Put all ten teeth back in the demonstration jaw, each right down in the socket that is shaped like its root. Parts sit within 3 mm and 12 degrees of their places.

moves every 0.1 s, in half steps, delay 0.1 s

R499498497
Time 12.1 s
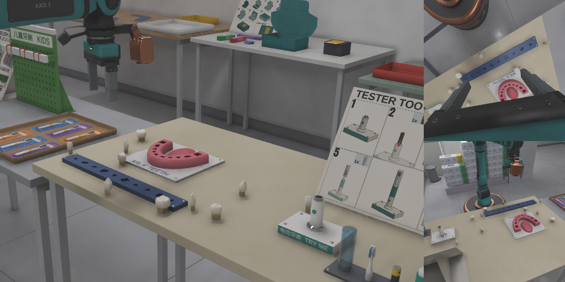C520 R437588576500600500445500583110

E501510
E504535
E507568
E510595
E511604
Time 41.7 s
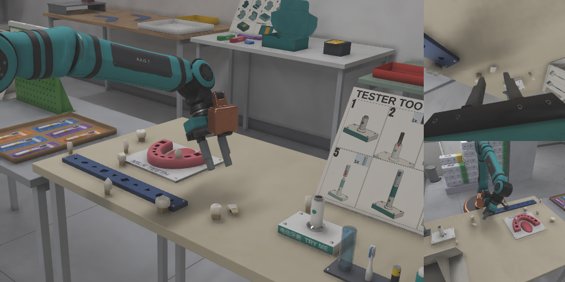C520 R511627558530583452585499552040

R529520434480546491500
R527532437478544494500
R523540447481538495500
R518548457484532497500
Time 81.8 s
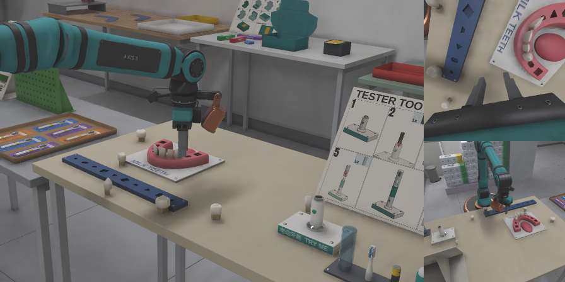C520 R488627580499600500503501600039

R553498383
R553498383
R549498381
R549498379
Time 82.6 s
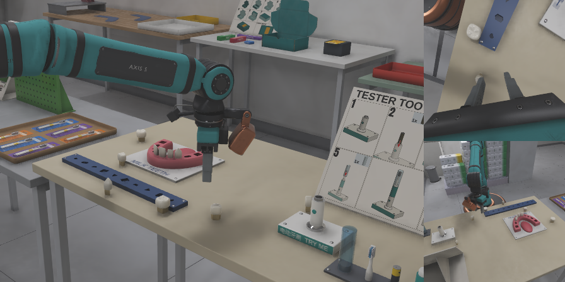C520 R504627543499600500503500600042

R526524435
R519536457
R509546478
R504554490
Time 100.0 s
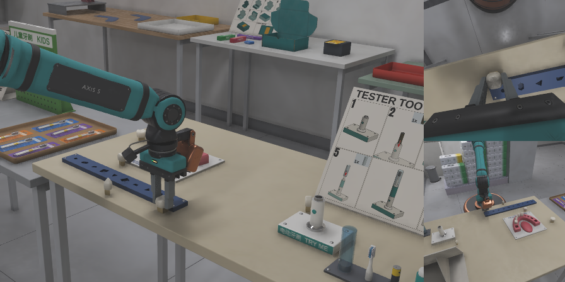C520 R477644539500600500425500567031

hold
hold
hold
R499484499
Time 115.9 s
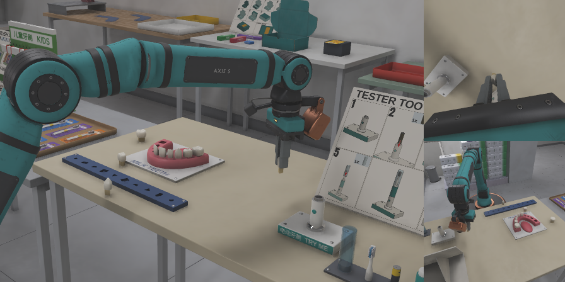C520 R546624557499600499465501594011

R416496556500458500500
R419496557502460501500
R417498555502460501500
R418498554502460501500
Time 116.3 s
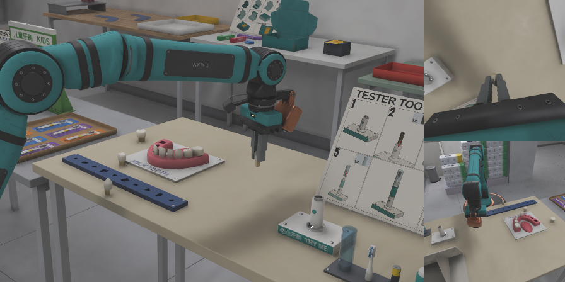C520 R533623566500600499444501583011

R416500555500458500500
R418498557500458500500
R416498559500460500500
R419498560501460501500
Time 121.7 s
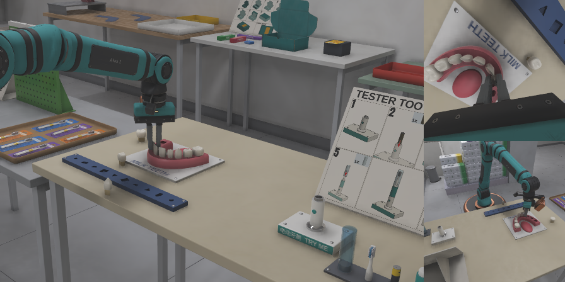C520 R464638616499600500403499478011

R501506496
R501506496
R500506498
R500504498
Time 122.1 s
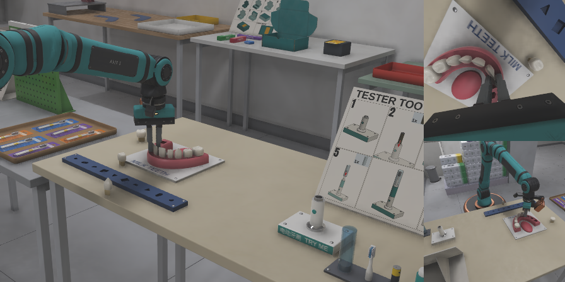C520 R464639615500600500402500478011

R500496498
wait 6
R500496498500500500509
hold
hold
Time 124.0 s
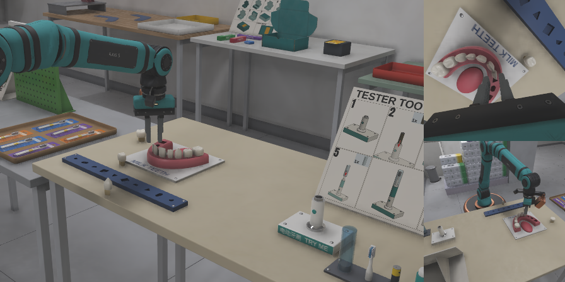C520 R464631615500600500402500478020

hold
hold
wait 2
R499496496500504500500
R496494491500508500500
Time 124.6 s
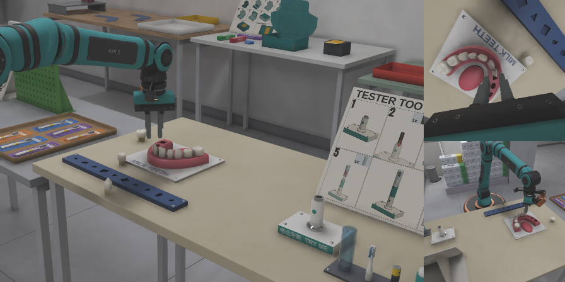C520 R464629615500600500402499478020

R492492480500518500500
R488490471502528500500
R485490463502538500500
R484492459502544500505
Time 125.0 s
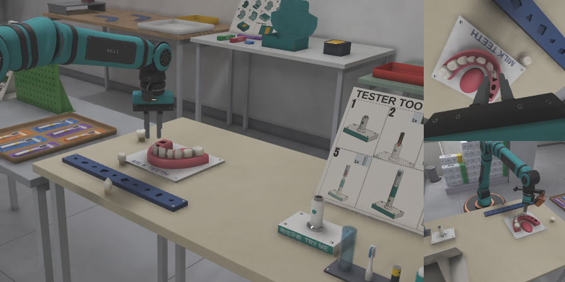C520 R463628613499600500401499486020

R482494456500548500500
R481496454500548500504
R480496453500550500500
R480498450500550500503
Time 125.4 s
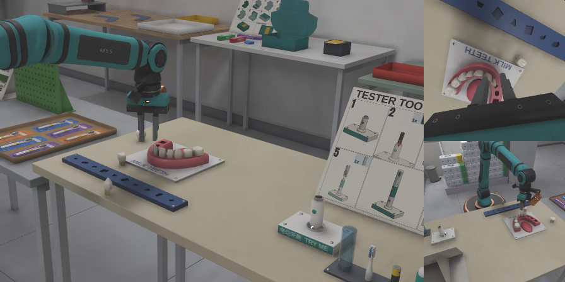C520 R460628607499600500401499511025

R481498451500550500500
R479498450500550500504
R480498452500550500500
R480496452500550500500
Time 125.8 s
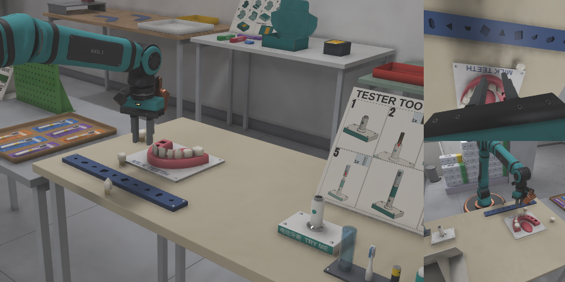C520 R457628599499600501408499538032

R480496452500550500500
R480496451500548500505
R479496452500548500500
R480498452500548500500
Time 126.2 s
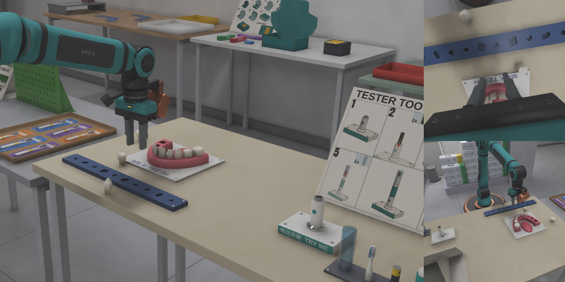C520 R454628592499600501422499563037

R479498451500550500500
R480498451500550500500
R480496452500550500500
R479496453500550500504
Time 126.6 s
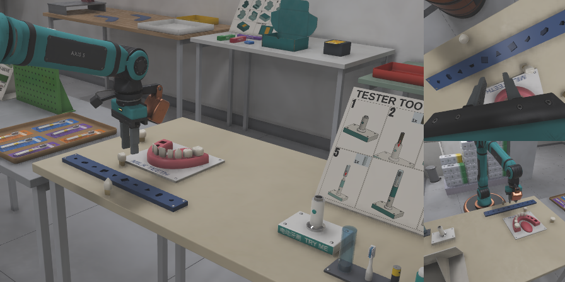C520 R451628584500600501442499582037

R480498453498550499500
R479498453498550499497
R481498453500550500500
R480496453500550500500
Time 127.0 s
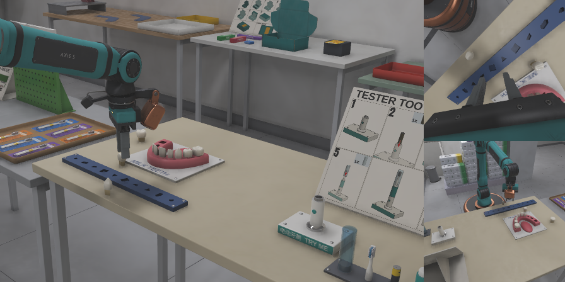C520 R448628577500600501467499594037

R480498453500550500500
R479498453500548500500
R480498451500548500500
R481498451500548500500
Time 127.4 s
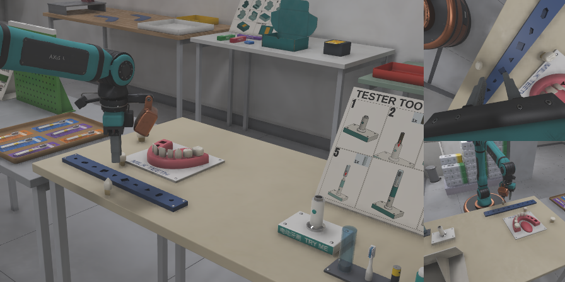C520 R445628570500600501495499600037

R481500454500546500500
R483508461500540502500
R488520472500530500500
R492532479498520500500
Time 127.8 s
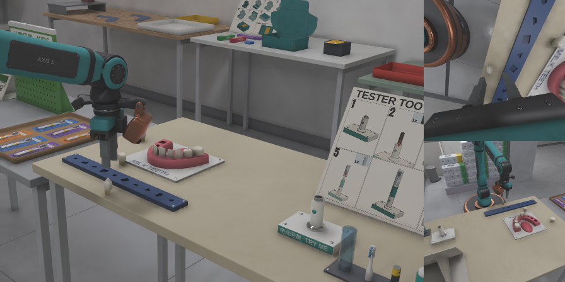C520 R442628563500600501520499598037

R495544489498512500500
R496550495
R497554497
R499552498
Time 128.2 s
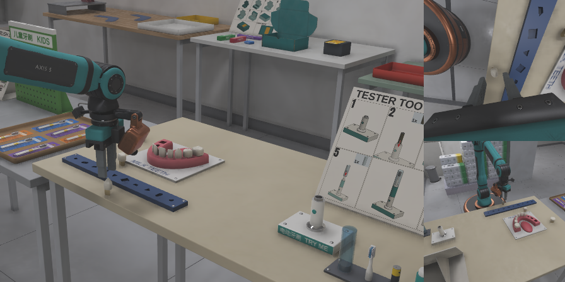C520 R441635560500600500530500596037

R500544500
R500532500
R499518498
hold
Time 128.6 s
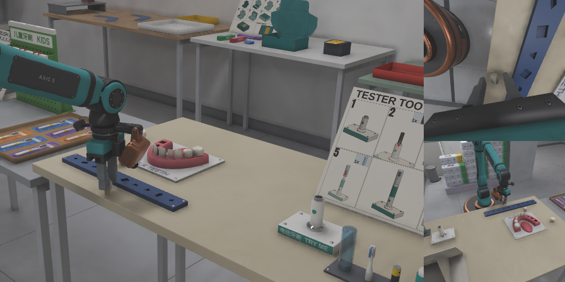C520 R441643560500600500530500595037

hold
hold
hold
R500498500502498499496
R500498500502496499500
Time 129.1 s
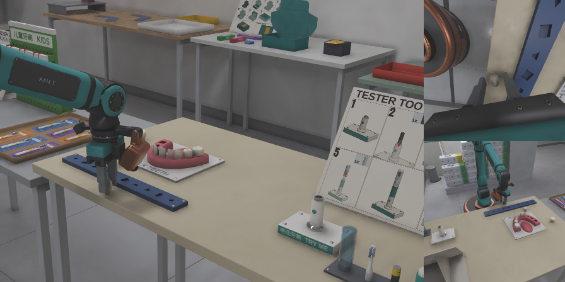C520 R441644560500600500530500595037

hold
R499498498500498500496
hold
R499498498500500500496
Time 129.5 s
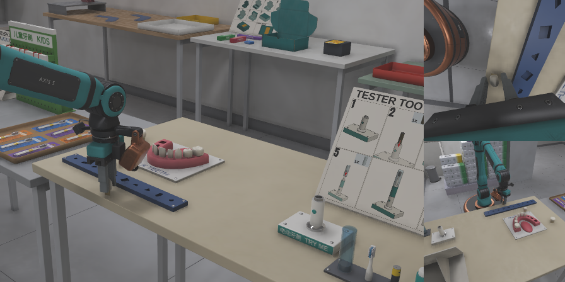C520 R441644560500600501528499596029

hold
R499498498500500500496
hold
R499498498500500500496
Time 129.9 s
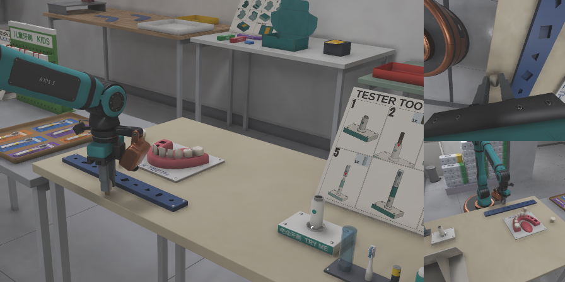C520 R441644560500600501528499596021

hold
R498498499500500500496
hold
R498498499500500500496
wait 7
R499488498
R500474500
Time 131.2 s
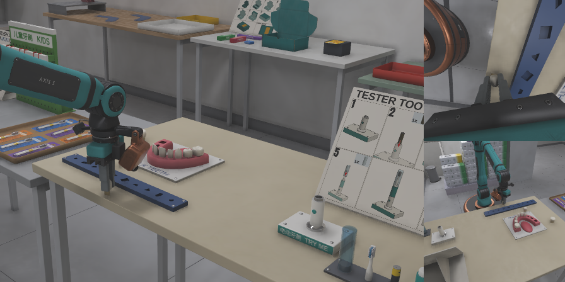C520 R441644560500600500528500596016

R501454502500496500500
R500436506500494500500
R504424513500486500500
R507420525500478500500
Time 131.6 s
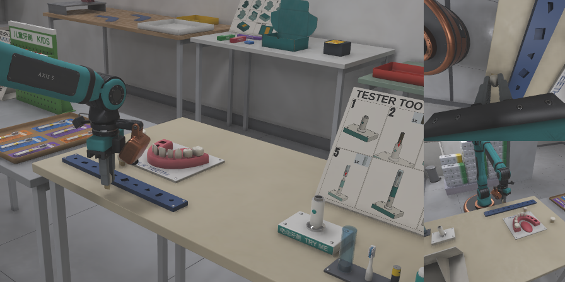C520 R441638561500600500527500596016

R514426538500466500500
R519436547500458500500
R521454551500454500500
R522472552500452500500
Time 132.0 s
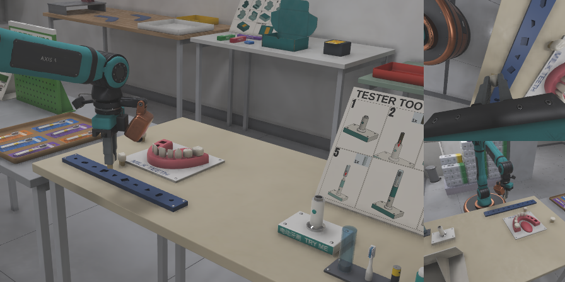C520 R443627566500600500511500599016

R521488555500452500500
R521496556500452500500
R519498558502452500500
R519498558502452500500
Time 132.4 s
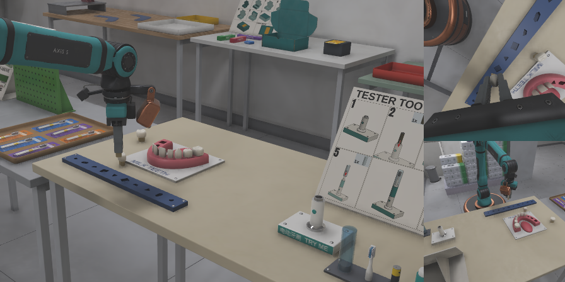C520 R446623575500600500484500599016

R520496558502450500500
R521498556500450500500
R523498558500450500500
R522498557500452500500
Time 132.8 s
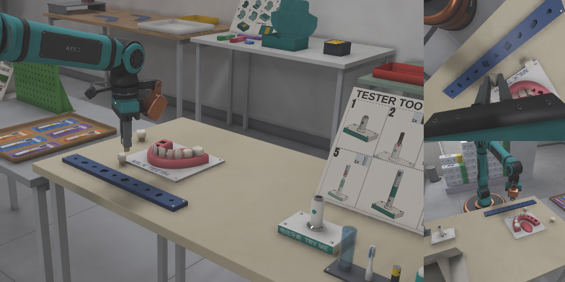C520 R450623585500600500458500591016

R521498557500452500500
R521496556500452500500
R521496556500452500500
R521494555503452500500
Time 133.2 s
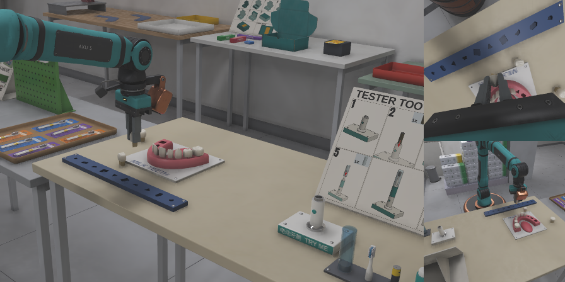C520 R453624595500600499435500576016

R522494555503450500500
R519494555501450499500
R520496555500450500500
R520496556500452500500
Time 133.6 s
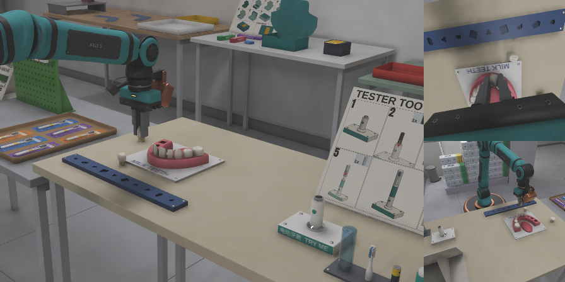C520 R457623604500600500416500555016

R521498554500452500500
R519498553500452500500
R517500549500456500500
R516502543500460500500
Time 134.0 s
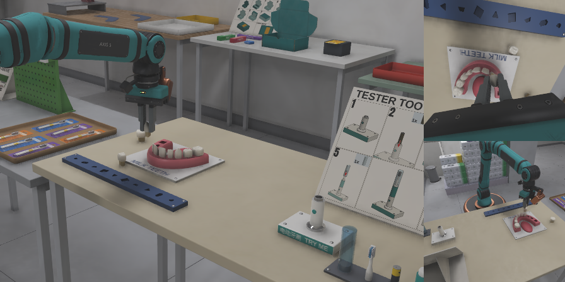C520 R460623613500600499405500530016

R514510534500470500500
R511520524502478500500
R506532513
R501538506502494500500
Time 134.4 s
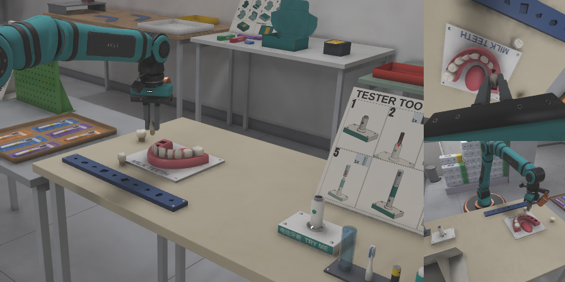C520 R463625620500600499401500511016

R500536500
R500530498
R500518498
hold
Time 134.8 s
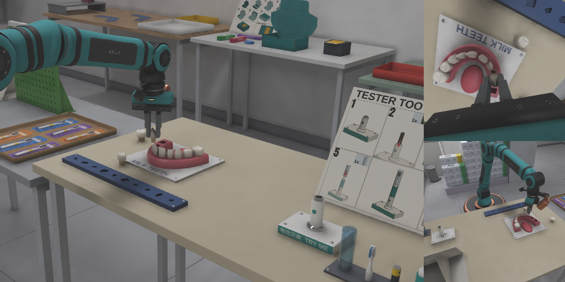C520 R463631621500600500400500509016

R500502498
hold
hold
hold
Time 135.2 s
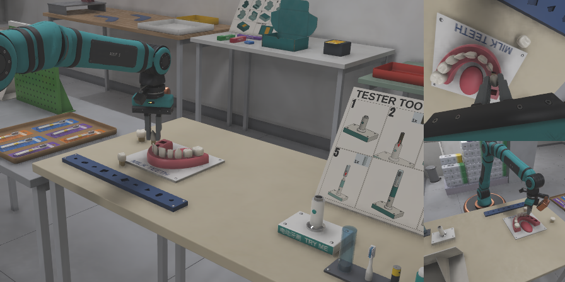C520 R463632621500600500400500509016

R502498498500498500500
R504500498500496500500
R504502500500494500500
R502504500
R500504498
R500504498
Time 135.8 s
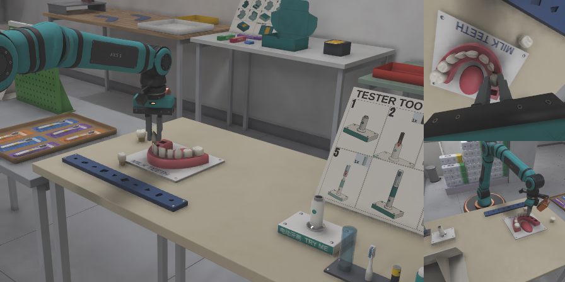C520 R464633621500600500400500506016

R500504498
R500506498
R500506498
R498506498
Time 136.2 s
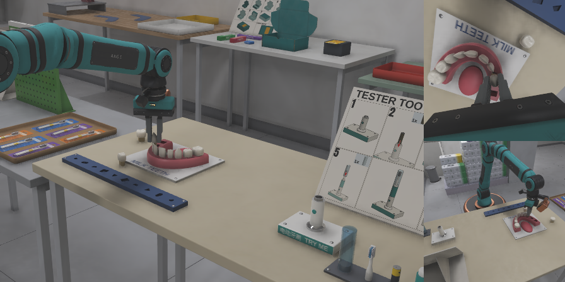C520 R464634621500600500400500506016

R498506498
R500506498
R500504498
R500504498
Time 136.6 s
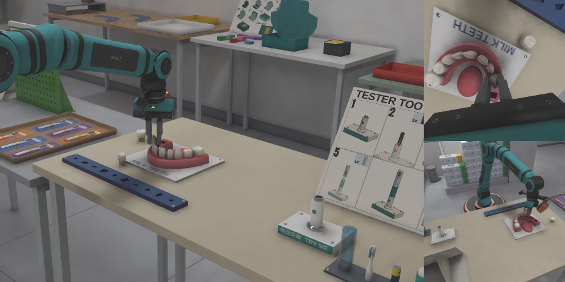C520 R463636621500600500400500506016

R498504498
R498506498
R500506498
R500506498
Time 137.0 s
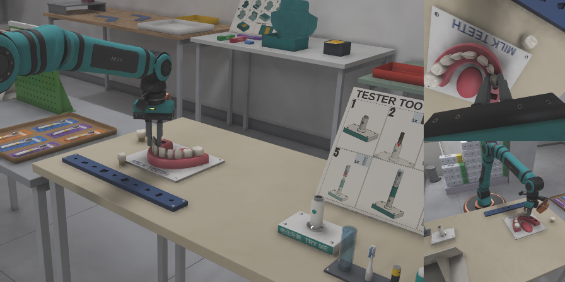C520 R463637621500600500400500506016

R500506498
R498506498
R498506498
R500504498
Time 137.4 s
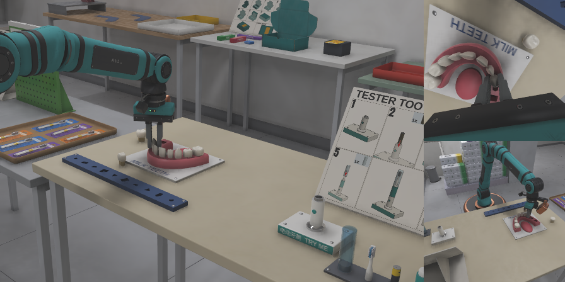C520 R464639621500600500400500506016

R500504498
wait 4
R500496498
hold
hold
hold
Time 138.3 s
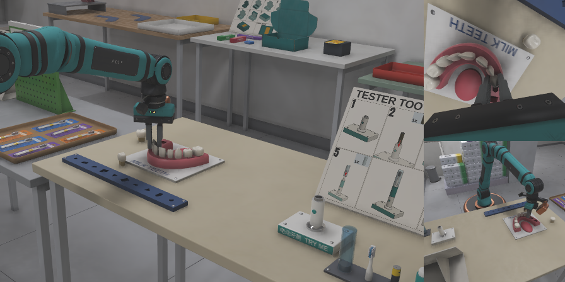C520 R464639621500600500400500506016

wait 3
R500498498500500500514
R500498498500500500510
hold
hold
R498494496
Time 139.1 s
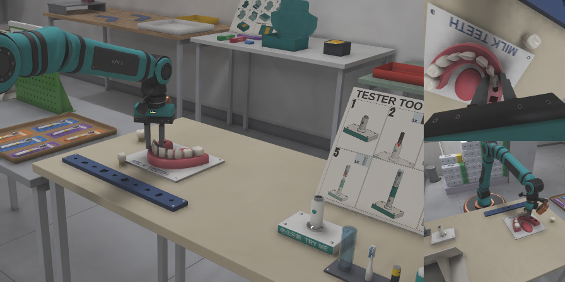C520 R464639621500600499400500506026

R498486496
R498474498
R498460498
R498452498
R500452496
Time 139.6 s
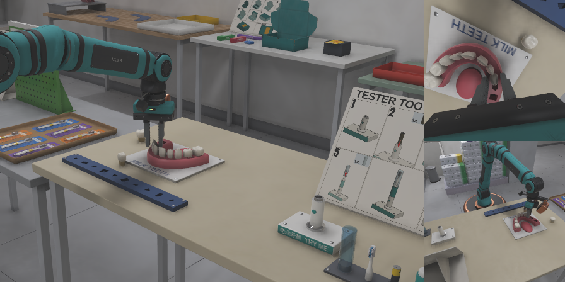C520 R463637621500600499400500506026

R500458496
R500472498
hold
hold
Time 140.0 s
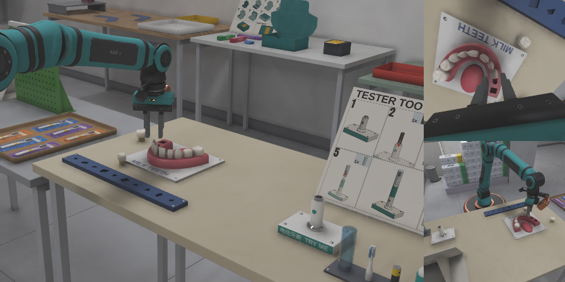C520 R463630621500600500400500506026

hold
hold
R496494494500496500500
R490490493500492500504
R479488485500482500500
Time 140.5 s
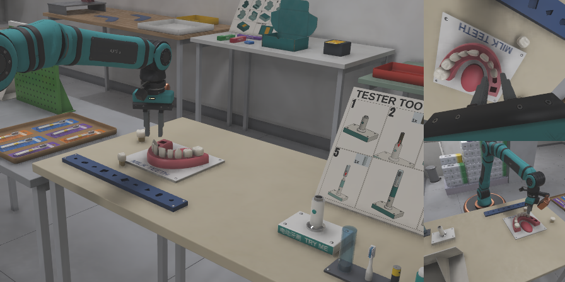C520 R463629621500600499400500505026

R471486481502474500507
R459488473502466500500
R453490467502458500505
R446492464500454500500
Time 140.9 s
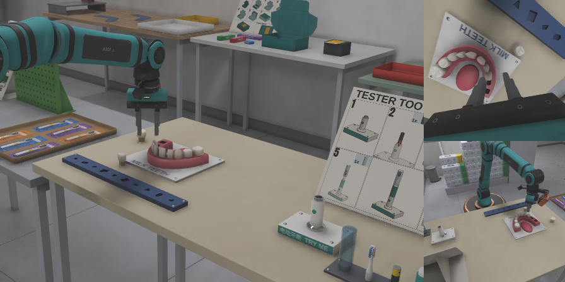C520 R458628618500600500400500491042

R446494465500452500500
R444496465500452500500
R445498465500454500500
R450502468500458500500
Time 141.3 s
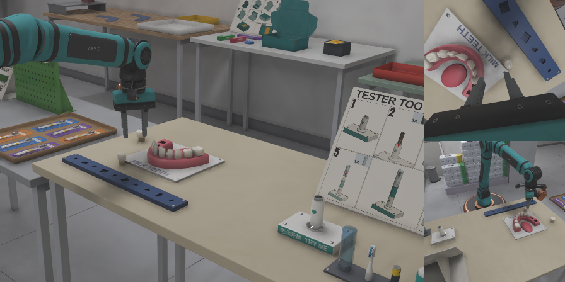C520 R449627613501600500407501465042

R458508472500464500500
R468520480500474500500
R480532487500484500500
R489544491500492500500
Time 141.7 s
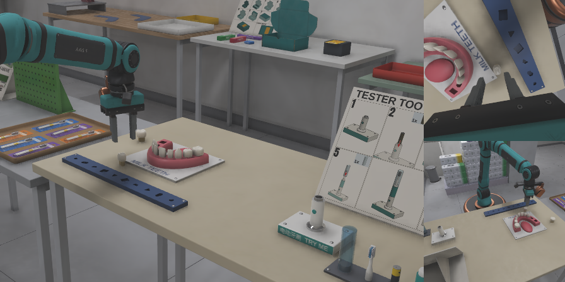C520 R443630609501600500415501447042

R494550494
R499552494
R499548497
R499540497
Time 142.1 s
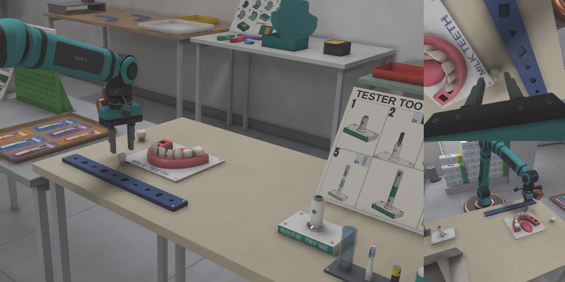C520 R442638608501600500416501445042

R498530499
hold
hold
R499500497
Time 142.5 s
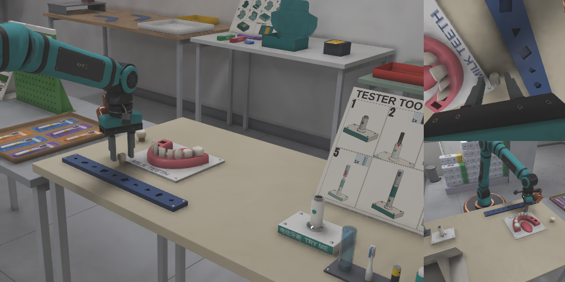C520 R442643608501600500416501445042

hold
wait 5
R498496499500498500496
R498498499
R497498501500498500496
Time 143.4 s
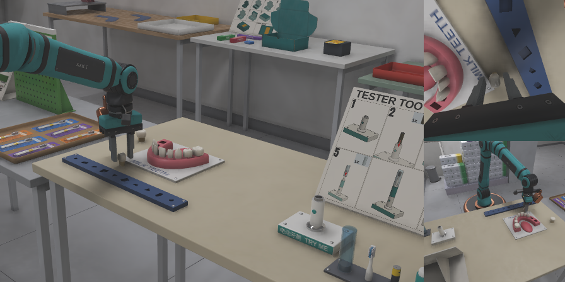C520 R442643608501600500417501445038

R498498499
R498498499502498501496
R499496497
hold
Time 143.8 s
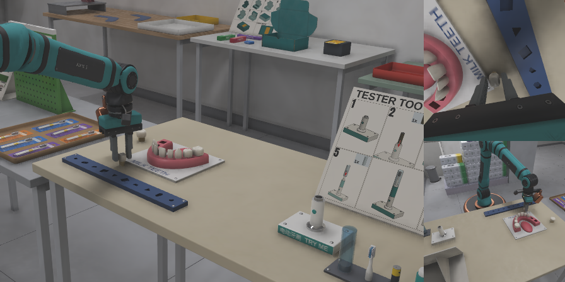C520 R442643609501600500417501444030

R499496497500500500500
hold
R499498497500502500496
hold
R499498497500500500496
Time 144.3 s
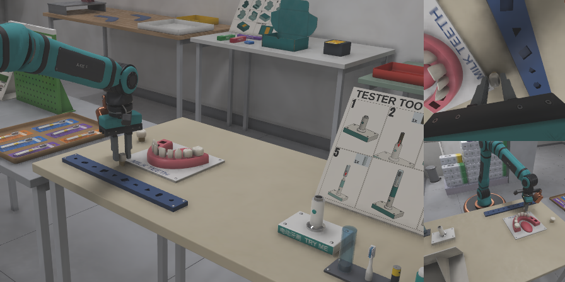C520 R442643608500600500417500444026

hold
R499496497500500500496
hold
hold
hold
